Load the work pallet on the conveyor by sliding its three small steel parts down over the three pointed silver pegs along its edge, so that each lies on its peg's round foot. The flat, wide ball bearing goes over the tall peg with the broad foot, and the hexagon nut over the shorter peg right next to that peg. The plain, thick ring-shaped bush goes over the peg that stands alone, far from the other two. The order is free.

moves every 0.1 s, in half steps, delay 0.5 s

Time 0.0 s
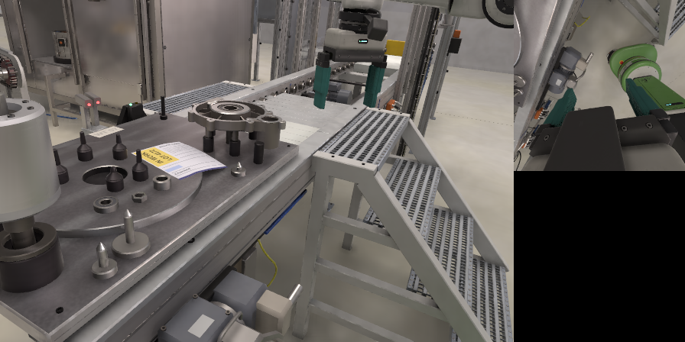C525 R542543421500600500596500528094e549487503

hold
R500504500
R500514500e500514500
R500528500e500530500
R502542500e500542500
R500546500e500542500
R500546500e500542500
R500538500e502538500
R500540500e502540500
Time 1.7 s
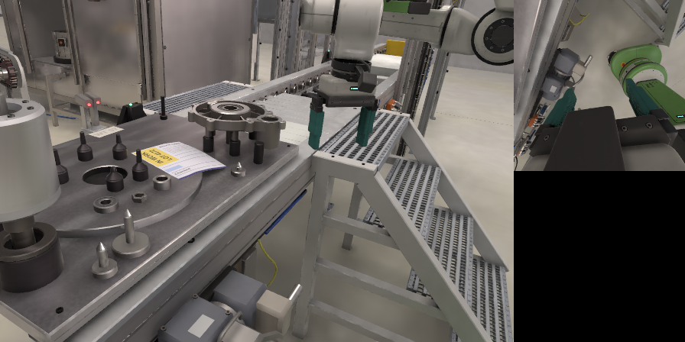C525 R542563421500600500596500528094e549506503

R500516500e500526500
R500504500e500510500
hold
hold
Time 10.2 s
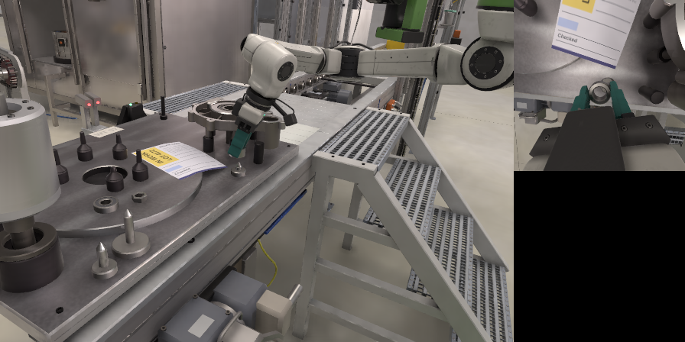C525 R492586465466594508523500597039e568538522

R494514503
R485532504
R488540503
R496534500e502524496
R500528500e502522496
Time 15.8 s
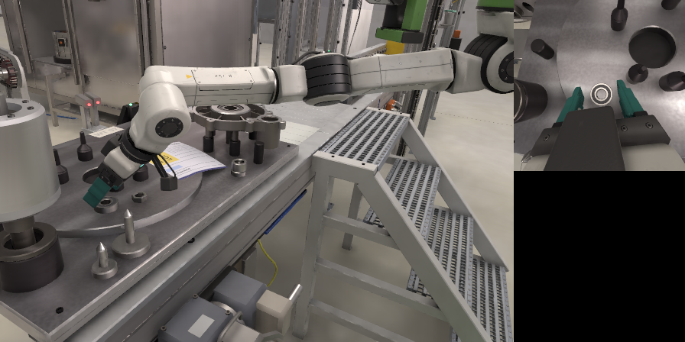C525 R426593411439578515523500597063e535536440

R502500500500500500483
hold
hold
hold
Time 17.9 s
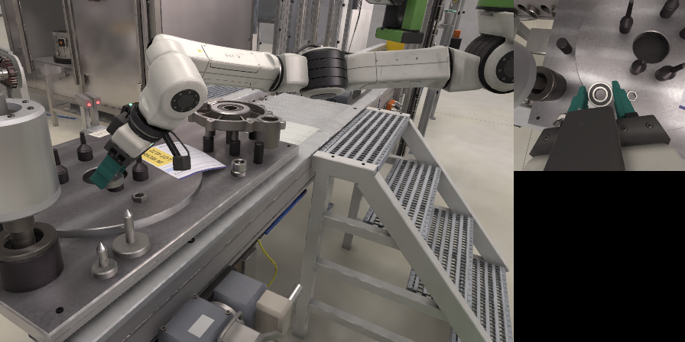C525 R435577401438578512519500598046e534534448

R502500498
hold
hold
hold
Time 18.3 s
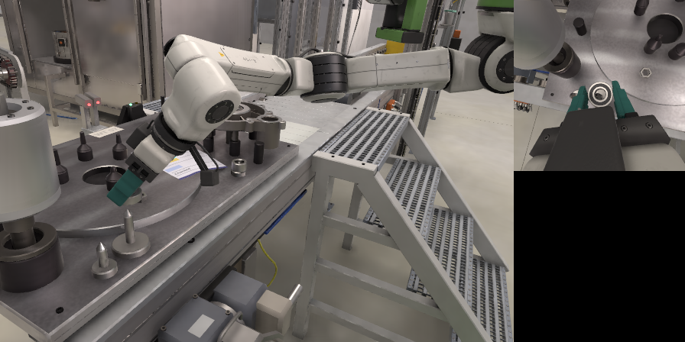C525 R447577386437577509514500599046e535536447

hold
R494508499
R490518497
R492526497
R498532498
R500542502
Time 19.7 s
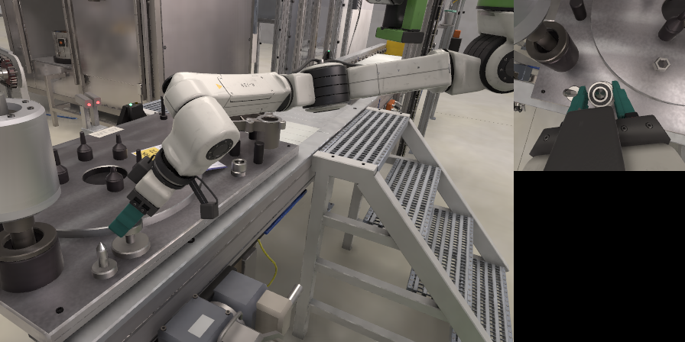C525 R446591385437577509514500599046e536540444

hold
R500502500500500500515
hold
hold
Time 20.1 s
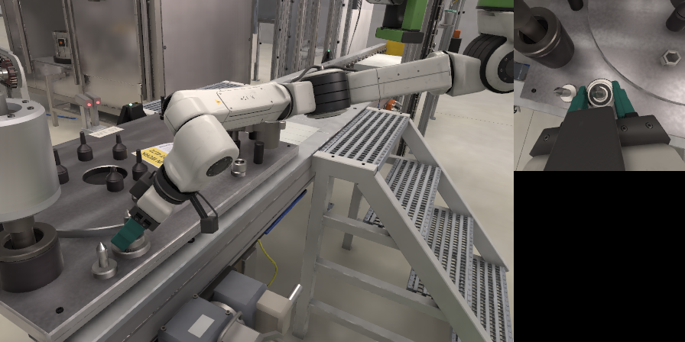C525 R446597385437577509514500599046e536543443

hold
hold
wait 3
R502474500
R502446500
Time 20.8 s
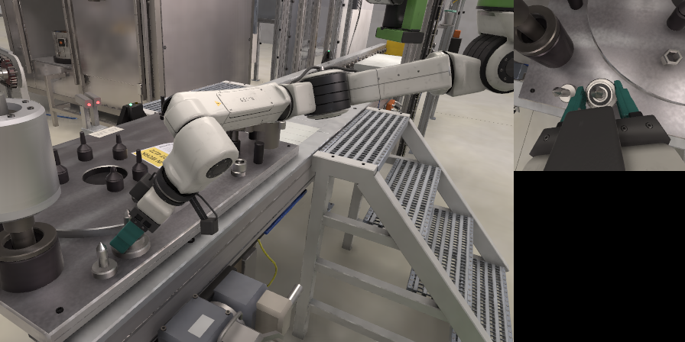C525 R446598385437577509514500599061e536543443

R500418502500496498500
R497408510500492498485
R491424541500492498500e494476548
R488454573500492498500
R485482595500490498500
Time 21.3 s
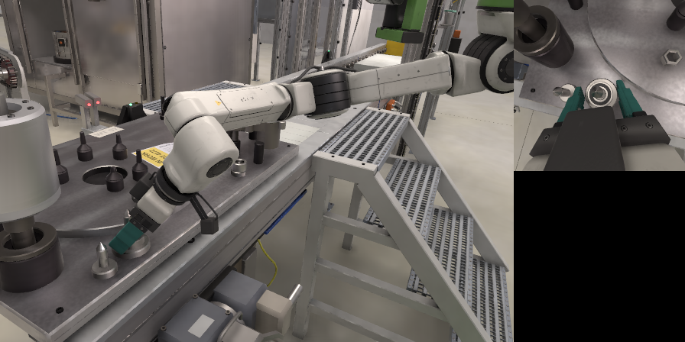C525 R446594385437577509514500599061e536541444

R483498599498490498500
R483518599498492496500
R483530593500490498500
R490536569500490498500
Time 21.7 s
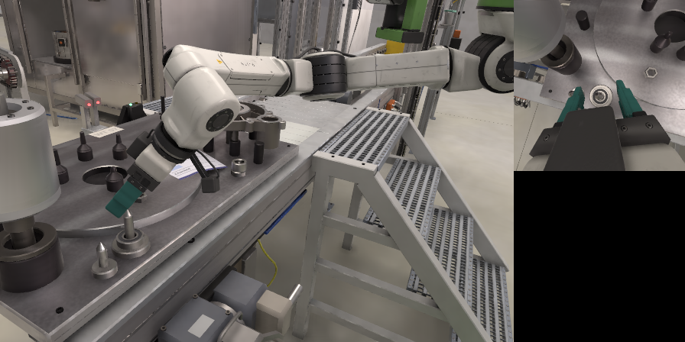C525 R446579389438578506510500600061e535535450

R495532544500492498500
R498518518
R499508506500498500500
hold
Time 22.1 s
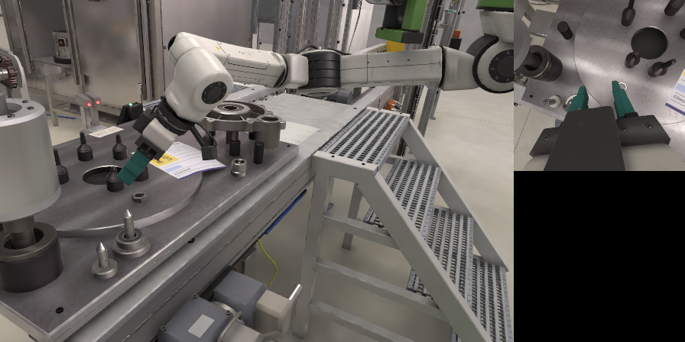C525 R442578409439579502503500600046e536537467

R500500502
hold
hold
hold
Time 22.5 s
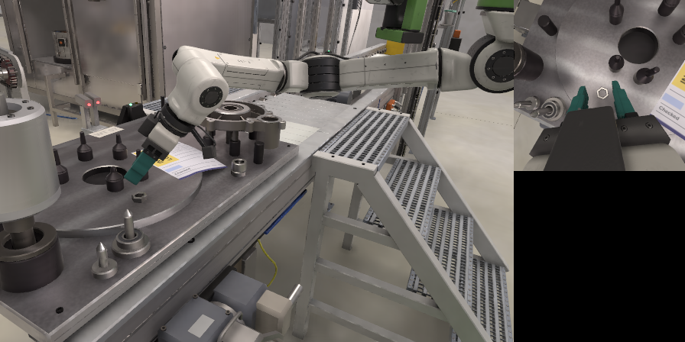C525 R440584420440580498497500600046e538541475

R498526500
R498550500500502500500e505532491
R498554500
R500538500500500500485
R500526500
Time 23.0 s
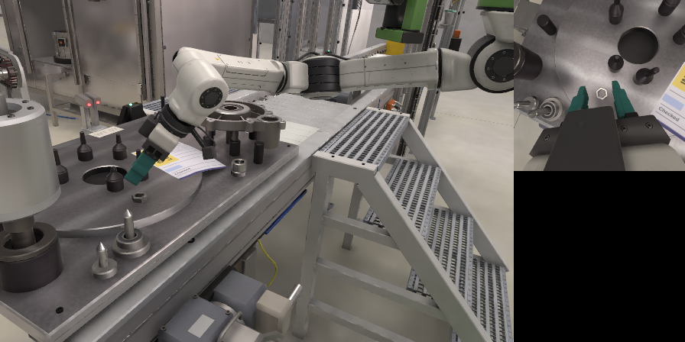C525 R440584420440580498497500600046e539541475

R500516500
R500506498
hold
R502500500500500500476
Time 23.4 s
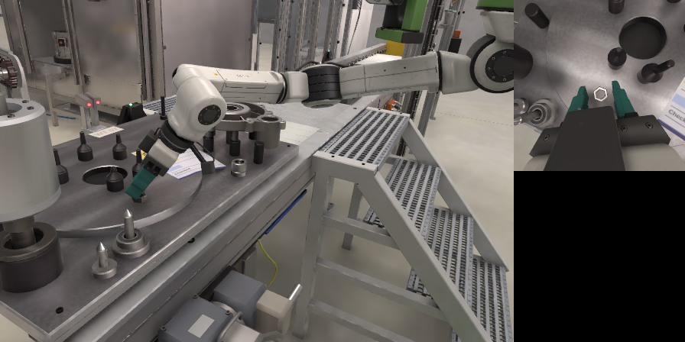C525 R440594420440580499497500600046e539546474

hold
hold
hold
hold
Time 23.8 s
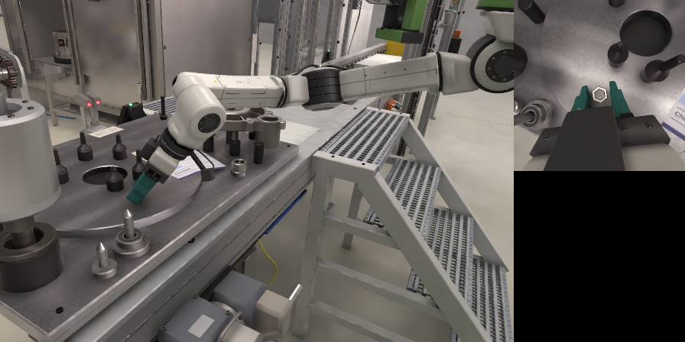C525 R440596420440580499497500600031e540547473

hold
R500474498
R501448494
R500422482
R500414466
R501426438
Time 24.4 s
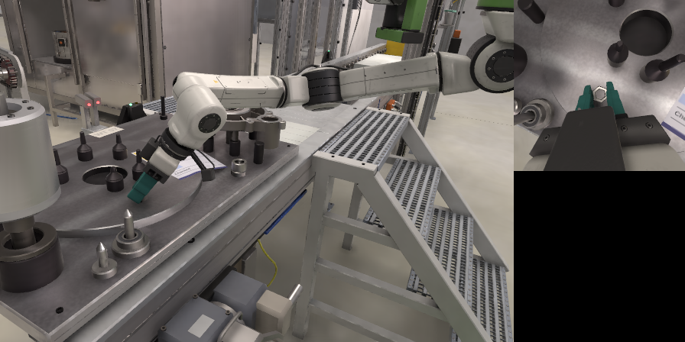C525 R440596420440580499497500600027e540547474

R502452416
R503478402e485480418
R502492396e492490411
R502500394e497492403
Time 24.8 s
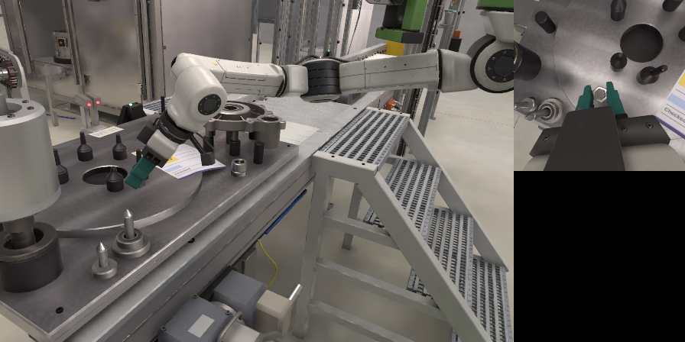C525 R440582417440580498497500600027e537539472

R504500394e502494398
R504508396e510496394
R503520402e516488395
R502528428
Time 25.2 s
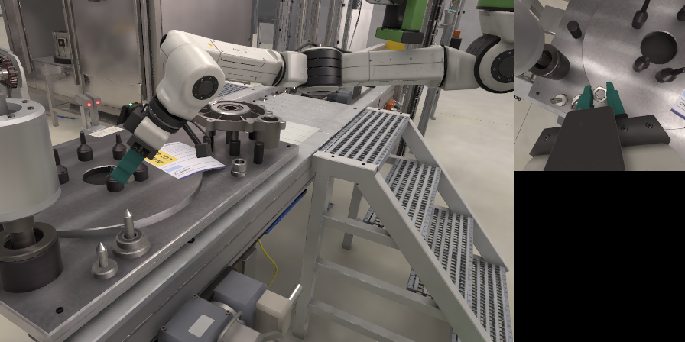C525 R440576397440580499497500600027e534534456

R501528460
R500518484
R501506494
hold
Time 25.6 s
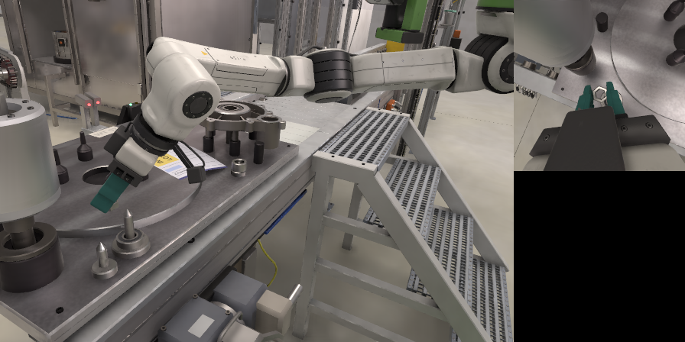C525 R441578375440580499497500600027e536532433

hold
hold
hold
hold
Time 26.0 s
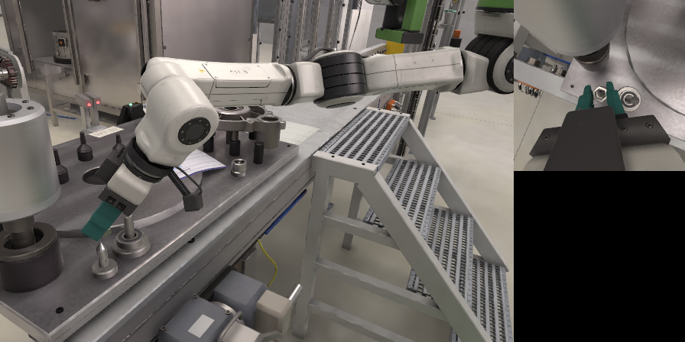C525 R441582369440580499497500600027e538532426

R498508500
R496518500
R498524498
R500524500
R500526500
R500528500
R500530498
R500532500
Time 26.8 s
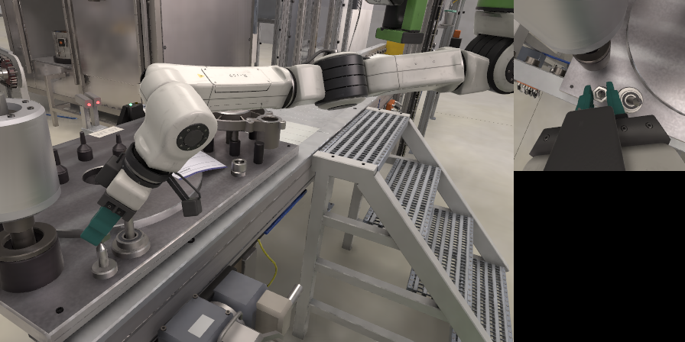C525 R440585369440580499497500600027e538532424

R500530502
R502524500
R502516498
R500510500
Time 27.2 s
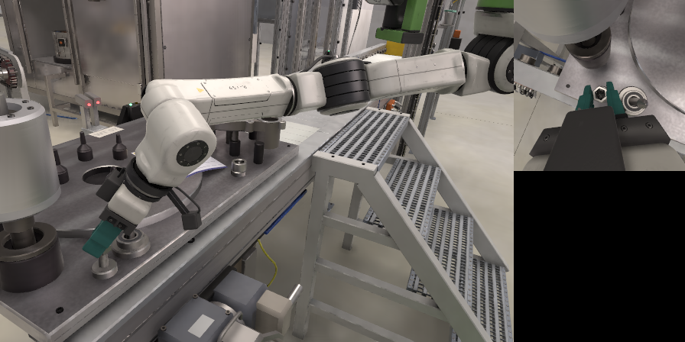C525 R440591369440580498497500600027e539534423

hold
hold
R500500500500500500517
hold
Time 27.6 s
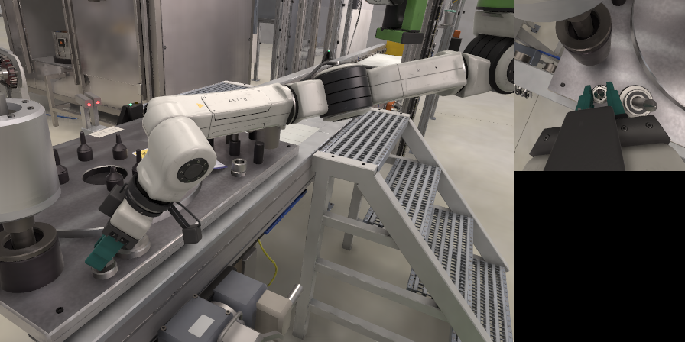C525 R440597369440580499497500600027e540537421

hold
hold
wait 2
R500496500
R502480500
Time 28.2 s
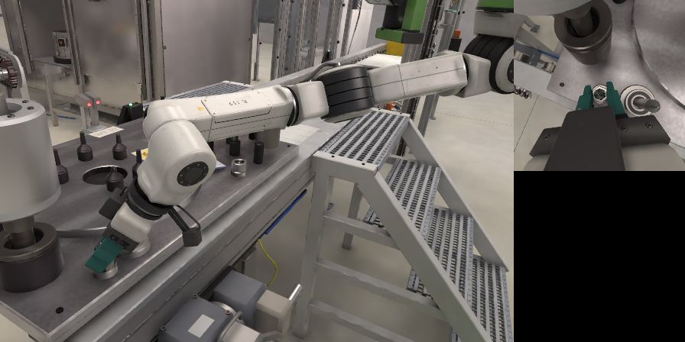C525 R440597369440580498497500600027e540537420

R502458500
R512436501
R524424501
R536422502
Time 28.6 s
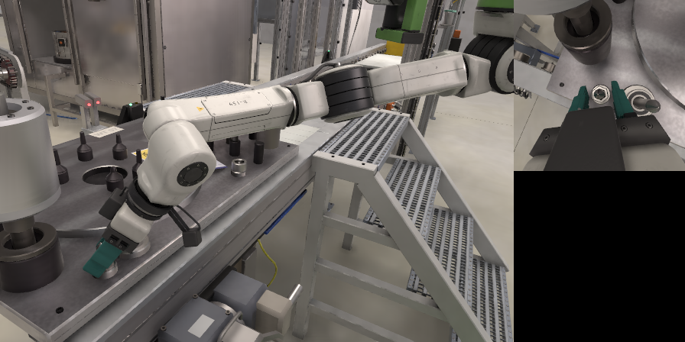C525 R440597369440580498497500600044e540537420

R544428499e488492551
R542444501e492498537
R530462501e495502522
R516482502e499506510
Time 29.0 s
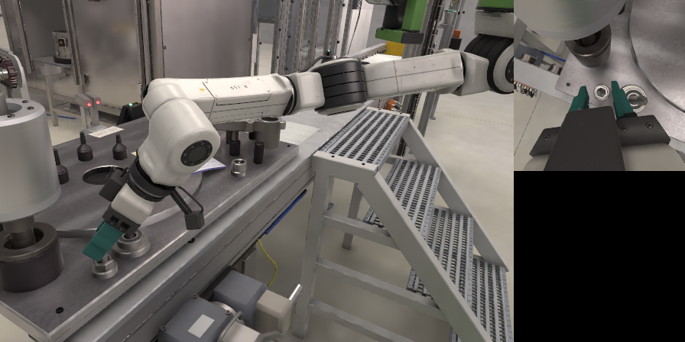C525 R443585369440580498497500600044e537534428

hold
hold
hold
hold
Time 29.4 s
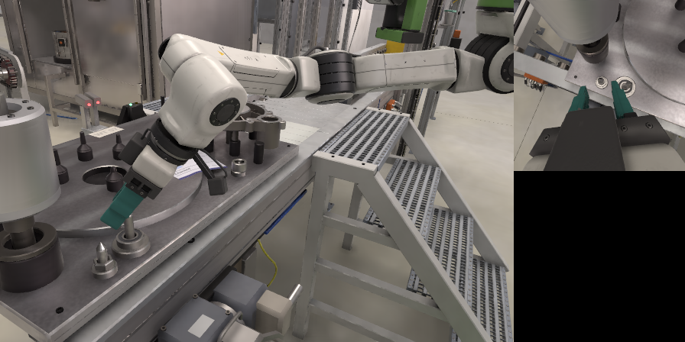C525 R450574369440580498497500600044e536533436

hold
hold
hold
hold
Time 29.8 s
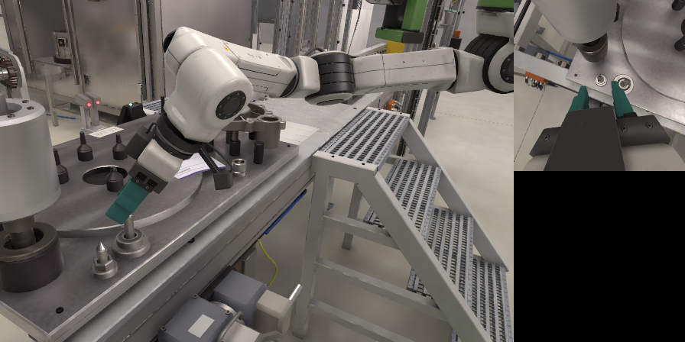C525 R452573369440580498497500600044e535534437

hold
hold
hold
hold
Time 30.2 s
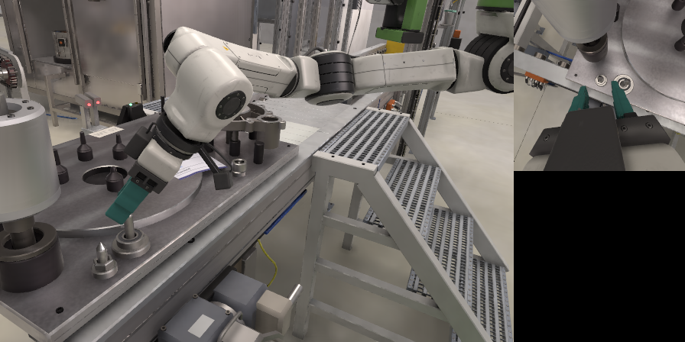C525 R452573369440580498497500600044e535534437

hold
hold
hold
hold
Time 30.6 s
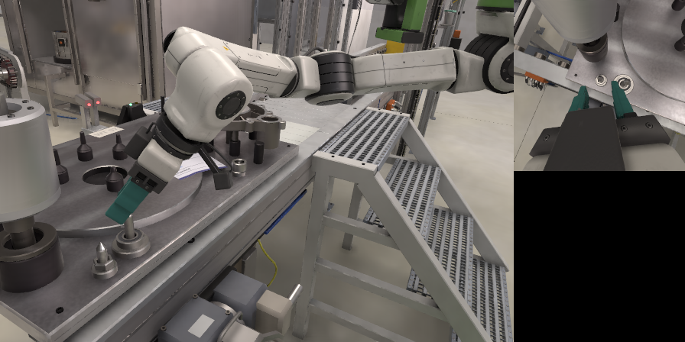C525 R452573369440580498497500600044e535534437

done
